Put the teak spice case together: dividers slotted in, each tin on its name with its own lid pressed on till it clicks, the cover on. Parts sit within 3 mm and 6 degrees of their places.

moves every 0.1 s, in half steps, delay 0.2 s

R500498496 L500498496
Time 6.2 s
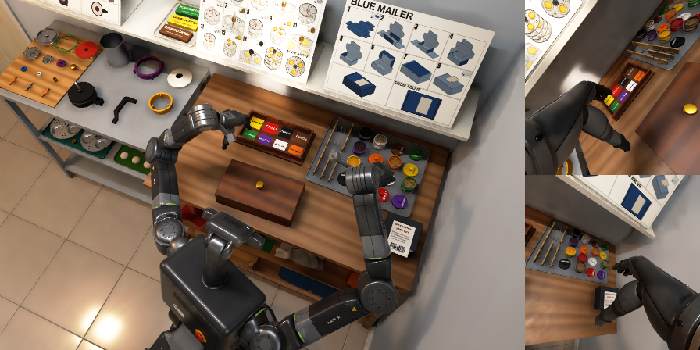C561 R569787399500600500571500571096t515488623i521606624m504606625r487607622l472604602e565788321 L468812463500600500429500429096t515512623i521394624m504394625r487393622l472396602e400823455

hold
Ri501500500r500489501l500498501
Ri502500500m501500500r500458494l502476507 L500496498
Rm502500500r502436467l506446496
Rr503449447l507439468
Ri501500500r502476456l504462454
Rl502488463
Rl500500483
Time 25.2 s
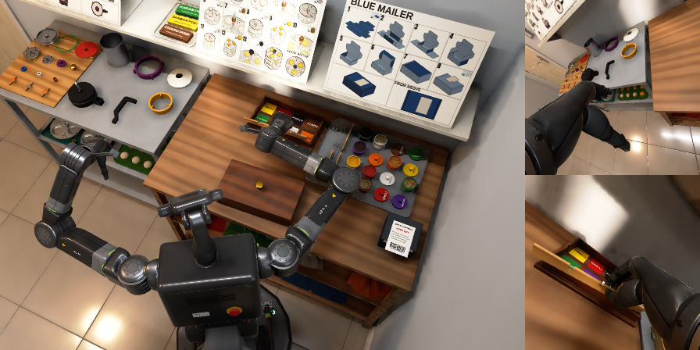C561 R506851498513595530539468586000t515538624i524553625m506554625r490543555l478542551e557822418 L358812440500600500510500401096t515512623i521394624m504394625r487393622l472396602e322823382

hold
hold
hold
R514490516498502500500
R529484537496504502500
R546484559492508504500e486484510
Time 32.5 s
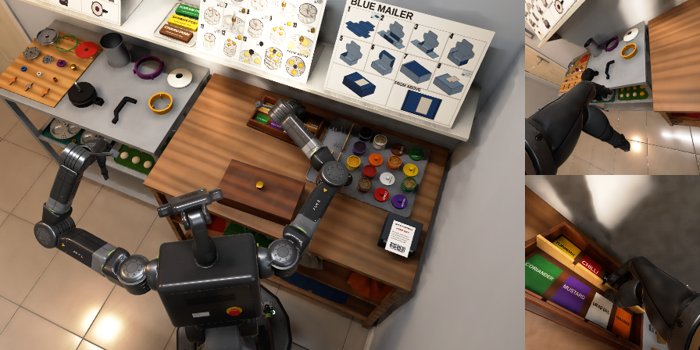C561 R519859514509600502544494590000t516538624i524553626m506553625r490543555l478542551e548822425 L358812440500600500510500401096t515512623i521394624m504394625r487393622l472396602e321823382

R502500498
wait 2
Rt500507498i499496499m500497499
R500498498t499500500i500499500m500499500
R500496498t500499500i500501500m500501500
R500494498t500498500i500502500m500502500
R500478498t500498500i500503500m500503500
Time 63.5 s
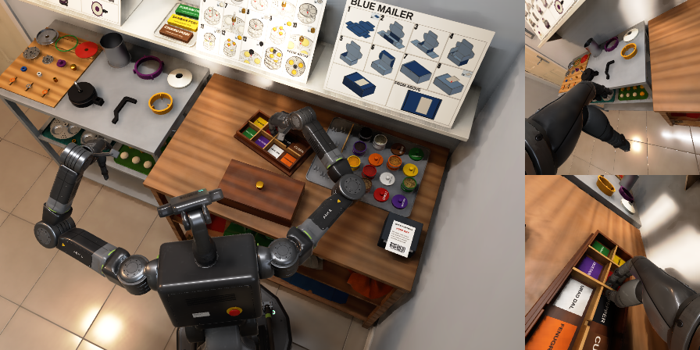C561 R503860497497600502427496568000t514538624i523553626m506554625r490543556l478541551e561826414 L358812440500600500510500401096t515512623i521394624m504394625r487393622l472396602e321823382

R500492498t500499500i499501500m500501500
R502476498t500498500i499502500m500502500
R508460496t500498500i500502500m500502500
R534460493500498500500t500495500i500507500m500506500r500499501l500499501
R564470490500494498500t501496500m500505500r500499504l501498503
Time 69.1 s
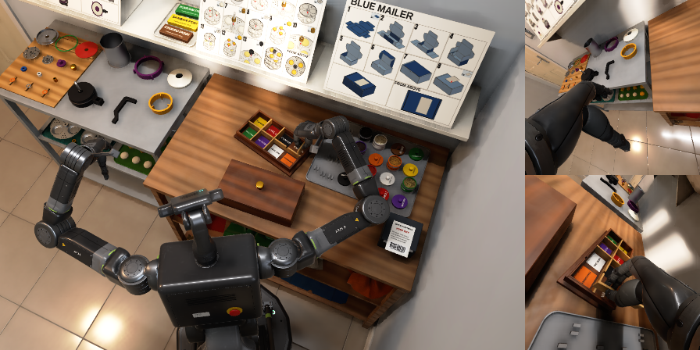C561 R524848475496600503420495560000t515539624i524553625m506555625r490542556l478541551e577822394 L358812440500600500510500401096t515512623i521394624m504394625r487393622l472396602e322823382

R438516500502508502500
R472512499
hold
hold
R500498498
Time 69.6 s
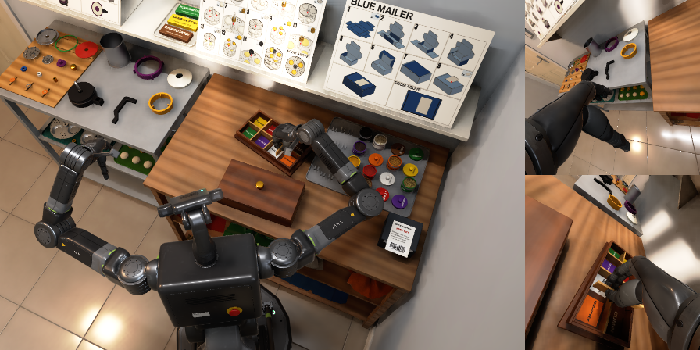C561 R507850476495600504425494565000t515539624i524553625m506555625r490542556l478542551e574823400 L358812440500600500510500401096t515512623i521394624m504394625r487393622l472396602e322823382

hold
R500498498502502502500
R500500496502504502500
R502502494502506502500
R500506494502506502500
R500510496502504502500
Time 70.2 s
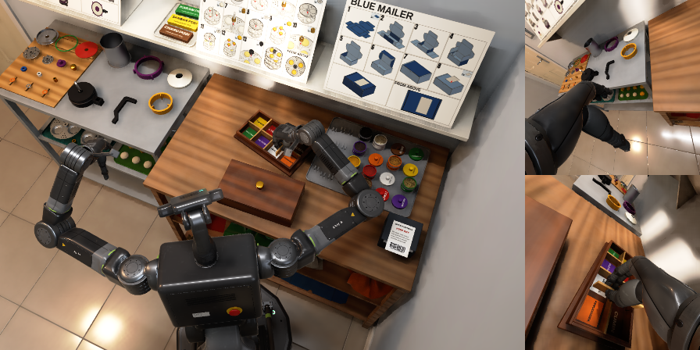C561 R507850476494600505426492566000t515539624i524553625m506555625r490542556l478542551e574824399 L358812440500600500510500401096t515512623i521394624m504394625r487393622l472396602e321823382

R500510498502502502500
R502508496
R504502494
R504500494
R506500494
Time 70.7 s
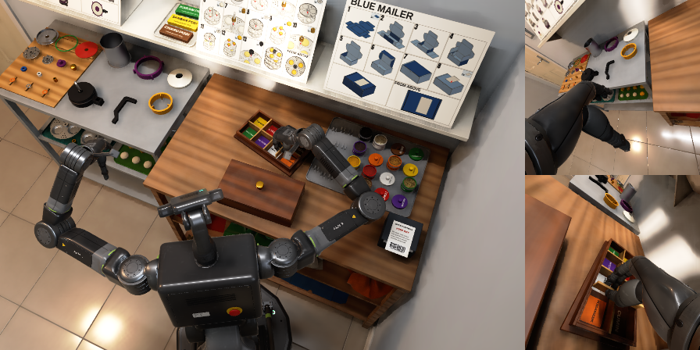C561 R507853475493600506428490568000t515539624i524553625m506555625r490542556l478542551e575824397 L358812440500600500510500401096t515512623i521394624m504394625r487393622l472396602e321823382

R504500494498500498500
R500500498496500494500
R494500502494500492500
R494500504
R496500502498500498500
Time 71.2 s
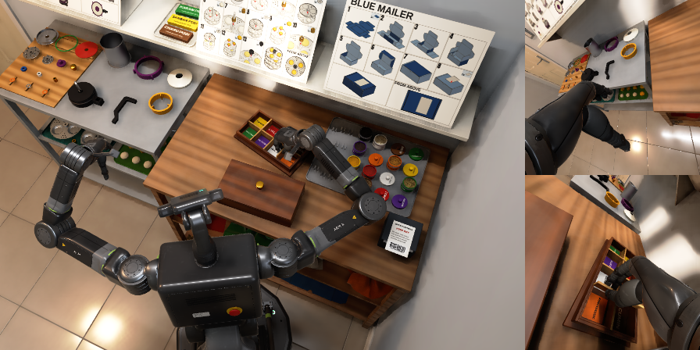C561 R508853475495600505427493568000t515539624i524553625m506555625r490542556l478542551e575824398 L358812440500600500510500401096t515512623i521394624m504394625r487393622l472396602e322823382

hold
hold
R498498498
R498498496
R498500496500500502500
R500500496498500504500
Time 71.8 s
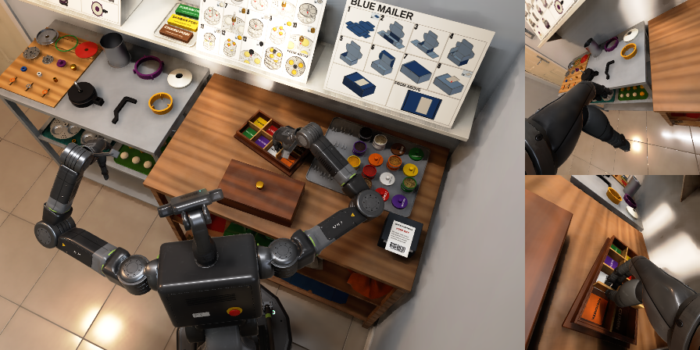C561 R507854475497600503427496569000t515539624i524553625m506555625r490542556l478542551e574824399 L358812440500600500510500401096t515512623i521394624m504394625r487393622l472396602e322823382

R500500496498502504500
R500498496498504502500
R500498496498506500500
R500500496498506500500
R498500498496502498500
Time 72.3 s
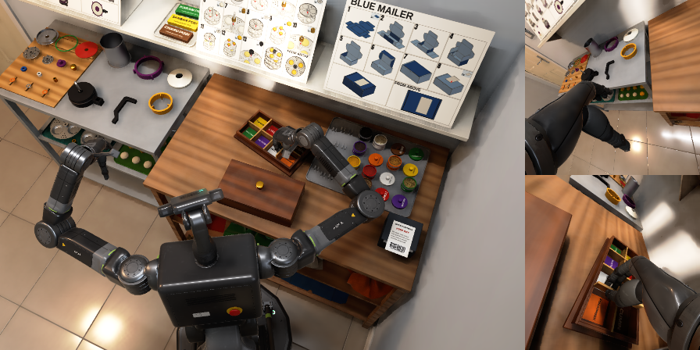C561 R507854475495600502428495570000t514539624i524553625m506555625r490542556l478542551e574825399 L358812440500600500510500401096t515512623i521394624m504394625r487393622l472396602e322823382

R498500500494496496500
hold
hold
Rt504517494r500501500
hold
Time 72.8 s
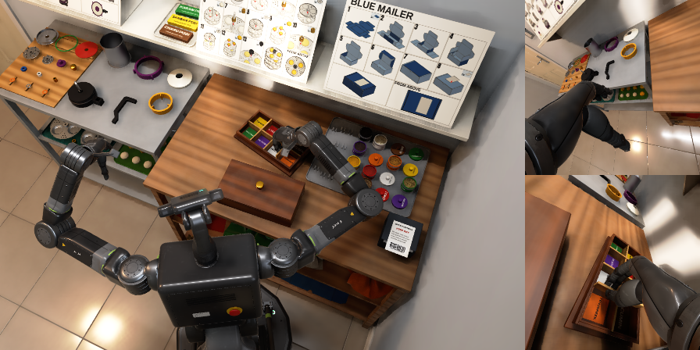C561 R507854475497600499429498570000t514539624i524553625m506555625r490542556l478542551e573824400 L358812440500600500510500401096t515512623i521394624m504394625r487393622l472396602e321823382

hold
R500510500
R500522500e500500500
R502528500
R500524498
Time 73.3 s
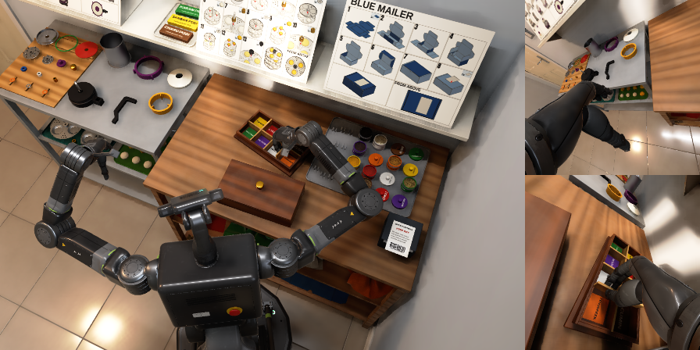C561 R507856475497600499428498570000t515539624i524553625m506555625r490543556l478542551e573825400 L358812440500600500510500401096t515512623i521394624m504394625r487393622l472396602e321823382

R500514498
hold
hold
hold
Rt502509497i499496498m500496498
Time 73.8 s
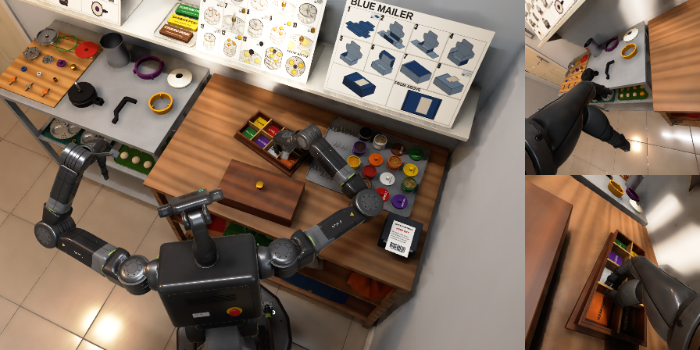C561 R507860475497600499429498570000t515539624i524553625m506555625r490543556l478542551e574825399 L358812440500600500510500401096t515512623i521394624m504394625r487393622l472396602e322823382

R500498498t500501500i500500501m500499500
Rt500499500i500501500m500501500
R500494498t500498500i500501500m500502500
R504478496t500498499i500503499m500502499
R512460494t500498500m500503500
R539456481t500492500i500509500m500508500r500499502l501498502
R565462468t500488500i499513500m500513500r500498506l501497503
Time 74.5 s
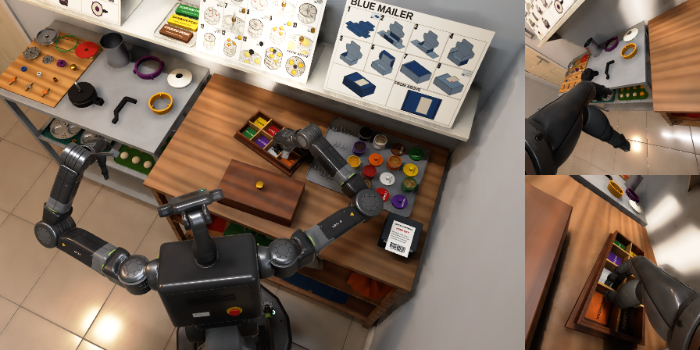C561 R508856475497600499429499570006t515536624i525557625m506557625r490543556l478542551e574824399 L358812440500600500510500401096t515512623i521394624m504394625r487393622l472396602e322823382

R591470457502500498500t500484500i499517500m500517500l500498505
R601476451t500482500i499518500m500518500
R605482449t500484500i500516500m500515500r500500502l500500503
R607486449m500509500r500500502
R607490449498500498500r500500502l501500502
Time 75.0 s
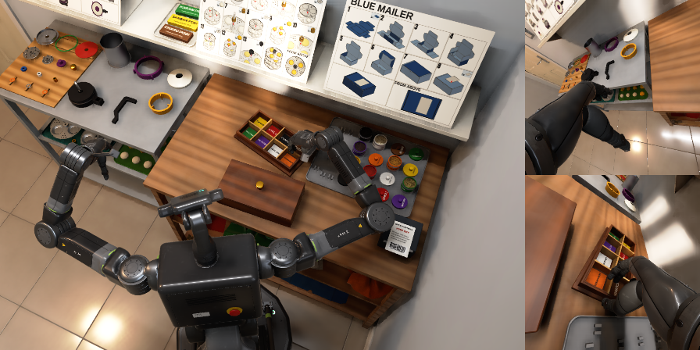C561 R526850466498600500429498570046t515517625i524577625m506578625r490541562l478539556e580822387 L358812440500600500510500401096t515512623i521394624m504394625r487393622l472396602e322823382

R607490449i500501500r500500502
R605492449500500498500r500500502l500500502
R605494449
R605496449500500498500l500500501
R603498449
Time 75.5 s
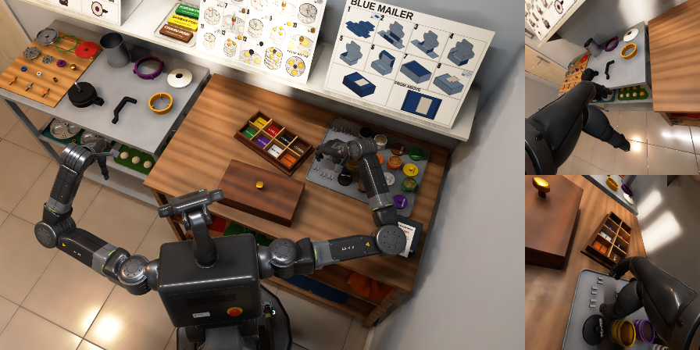C561 R556848452498600500429499570060t515509624i524584625m506584625r490541565l478539559e586820364 L358812440500600500510500401096t515512623i521394624m504394625r487393622l472396602e322823383

R605504449e503500456
R601508451500500498500
R581514460500500498500
R557518472
R528514485
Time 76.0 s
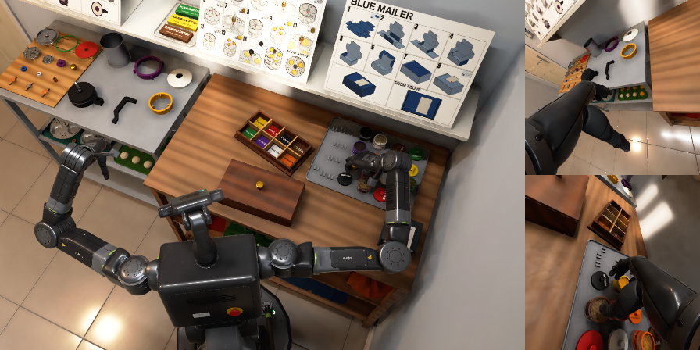C561 R579849441499600501429499570060t515509624i524584625m506584625r490541566l478539559e587819354 L358812440500600500510500401096t515512623i521394624m504394625r487393622l472396602e322823382

hold
hold
hold
R496508498500500498500
R494522498
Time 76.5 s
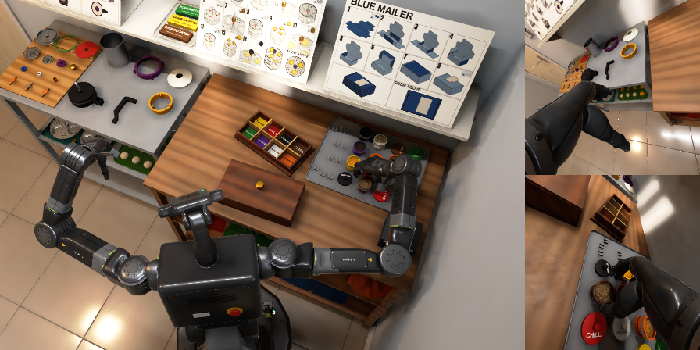C561 R584852439500600500429500570060t515509624i524584625m506584625r490541566l478539559e587819351 L358812440500600500510500401096t515512623i521394624m504394625r487393622l472396602e322823382

R496528496
R498524498
R498514498
R498504498
hold
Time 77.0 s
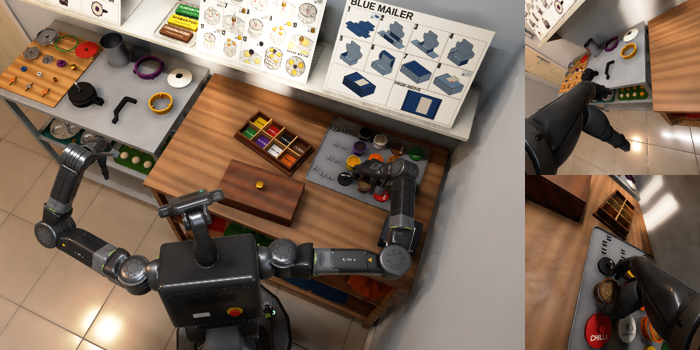C561 R584858439500600500429500570060t515509624i524584625m506584625r490541566l478539559e587818350 L358812440500600500510500401096t515512623i521394624m504394625r487393622l472396602e322823382

hold
Rt500505500i500495500m500495500
hold
Ri500495500m500495500
Rt500504500i500495500m500495500
Rt500504500i500495500m500495500
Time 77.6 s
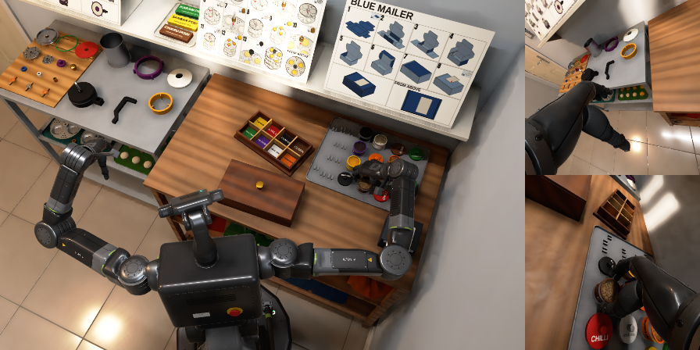C561 R584858439500600500429500570051t515513624i524580625m506580625r490541566l478539559e587818350 L358812440500600500510500401096t515512623i521394624m504394625r487393622l472396602e322823382

Rt500504500i500495500m500495500
Rt500499500i500495500m500501500
Rt501505500i500498500m500499500
Rt501511498i499497499m500496499r500500498l501501498
Rt501517498i499495499m500493499r500500497
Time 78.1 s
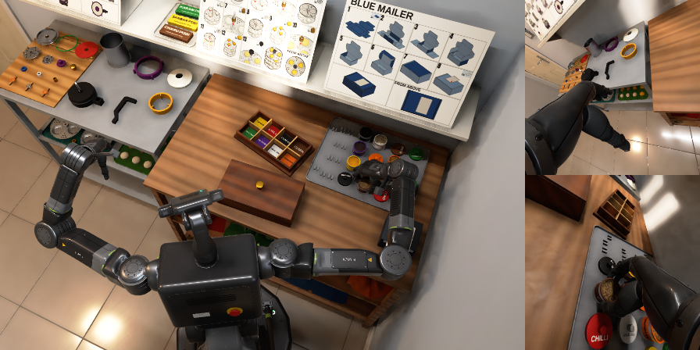C561 R584858439500600500429500570046t515514625i524575626m506576625r490541566l479539559e587818350 L358812440500600500510500401096t515512623i521394624m504394625r487393622l472396602e322823382

Rt501515498i499494499l501500497
Rt501515498i499491499m500492498r500500497l500500498
Rr500500497l500500498
Rl500500498
Rr500500497l500501498
R498494498
R490474502500502500500r500501497l500501498
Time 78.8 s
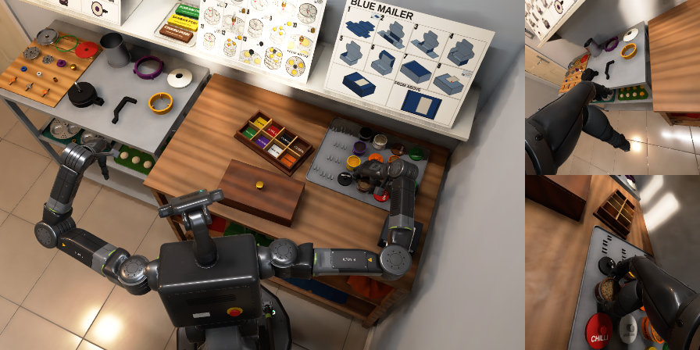C561 R584858439500600500429500570044t515517624i524575626m506576625r490541560l479540555e587818350 L358812440500600500510500401096t515512623i521394624m504394625r487393622l472396602e322823382

R476454509500506500500
R447442521500514500500
R423444532500522500500r500501498l500501498
R409454539500528500500
R405464543500530500500
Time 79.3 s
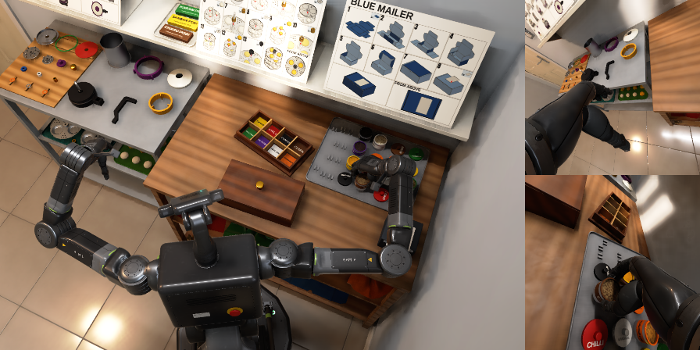C561 R577850442500600500433500575043t515517625i524575626m506576625r490541557l478541552e587818352 L358812440500600500510500401096t515512623i521394624m504394625r487393622l472396602e322823382

R403472545502530500500
R403474547502530500500
R403480549500530500500
R402482553500530500500
R406488557502530500500
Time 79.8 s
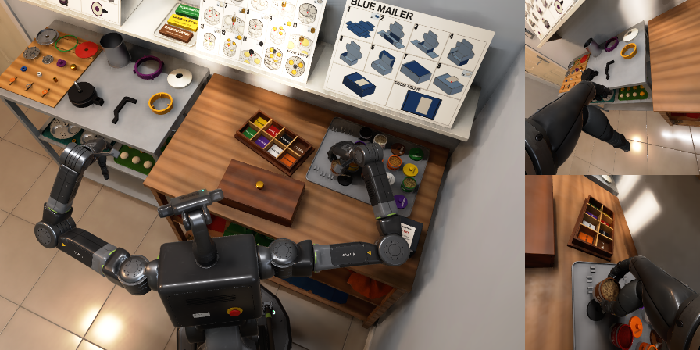C561 R554842454501600500454500589043t515517625i524575626m506576625r490542556l478542551e586819365 L358812440500600500510500401096t515512623i521394624m504394625r487393622l472396602e322823382

R408490561502530502500
R414496566502530502500e465502601
R422500570500530500500
R440508574500528500500
R460516573500524500500
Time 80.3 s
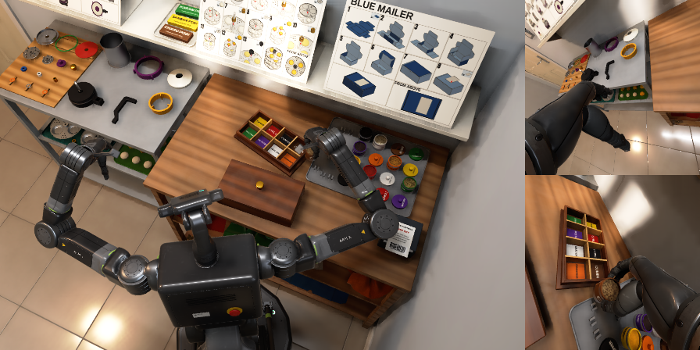C561 R531841470500600500478500598043t515517625i524575626m506575625r490542556l478542551e579821390 L358812440500600500510500401096t515512623i521394624m504394625r487393622l472396602e322823382

R485526552502516500500
R497528524
R504518506
Rt500515497r499501500
hold
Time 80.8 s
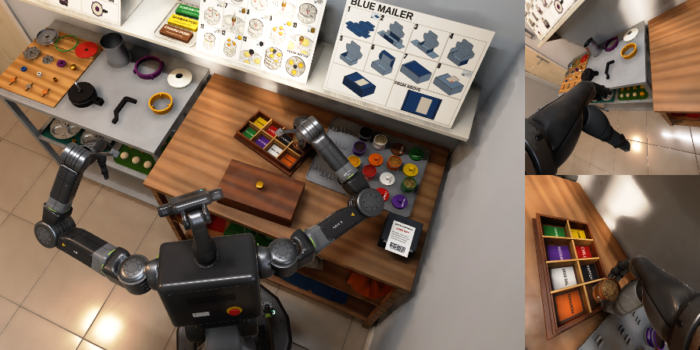C561 R525845483500600500493500600043t515517625i524575626m506575625r490542556l478542551e574823400 L358812440500600500510500401096t515512623i521394624m504394625r487393622l472396602e321823382

hold
R498510496
R498522496
R498532494
R500532496
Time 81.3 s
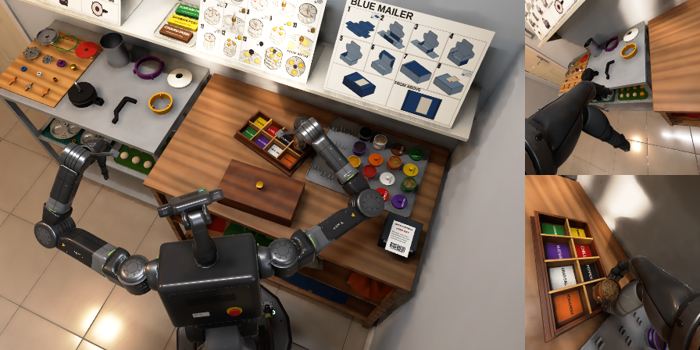C561 R525848483500600500492500600043t514516624i524575626m506576625r490543556l478542551e574824399 L358812440500600500510500401096t515512623i521394624m504394625r487393622l472396602e321823382

R500528496
R500524498
R500514498
hold
hold
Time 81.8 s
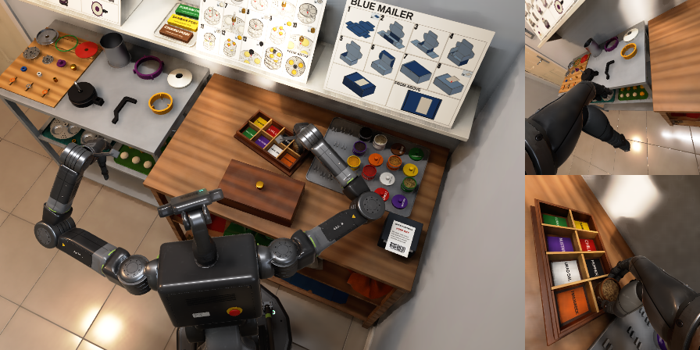C561 R525855482500600500492500600043t514516624i524575626m506576625r490543556l478542551e575826398 L358812440500600500510500401096t515512623i521394624m504394625r487393622l472396602e321823382

Rt501508499i500496499m500496499
R500496498t500499500i500499500m500499500
Ri500501500m500501500
R500492498t500499500i500502500m500502500
R504476496t500499500i500503500m500503500
R510460494t500498500i500503500m500503500
R536456483t500494500i500508500m500506500r500499504l500499503
R565466470500502498500t501495500
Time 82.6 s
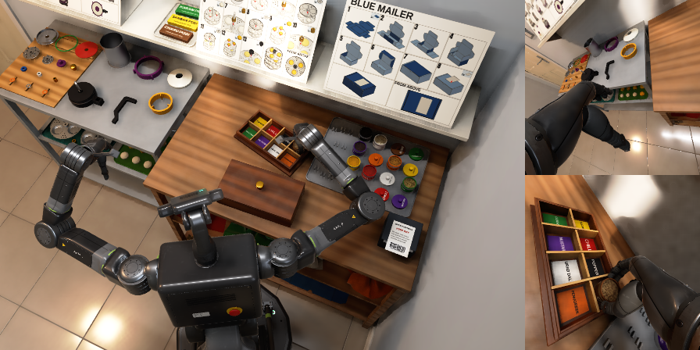C561 R525853482500600500492500600048t514514624i524577625m506578625r490543556l478542551e575825397 L358812440500600500510500401096t515512623i521394624m504394625r487393622l472396602e321823382

R589476457m500504500r500498507l501498506
R601482453500504500500l500499503
R605488451r500501503l500500503
R605492451r500500502l500500502
R603496451500502500500r500500502
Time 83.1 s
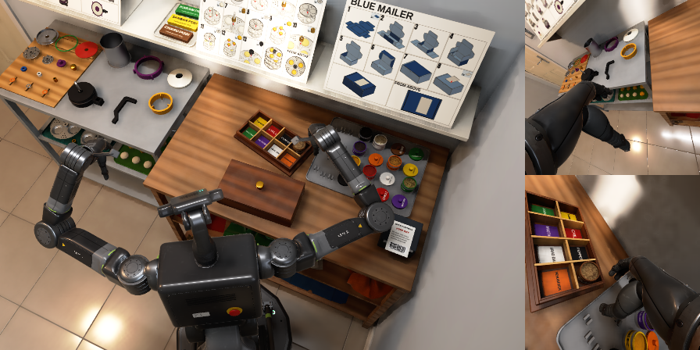C561 R541847475501600501494500600060t515509624i524585625m507584625r490541563l478540556e581823386 L358812440500600500510500401096t515512623i521394624m504394625r487393622l472396602e321823382

R603498453500504500500r500499502
R607502451l501500501
R605504451500504500500
R605510451r500500501e506494438
R597512455500504500500l500499501
